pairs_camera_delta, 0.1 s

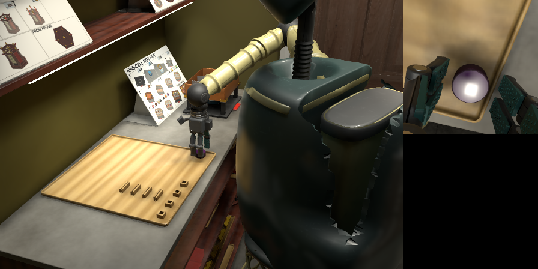R -6 55 1562, 3 88 47, 35 -45 82, 62. Base. Camera 828, -3 -88 -47

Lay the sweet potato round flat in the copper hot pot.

position x=+0 y=+0 z=+0 grip=-22 | base forward=+0 left=+0 turn_left=+0.0
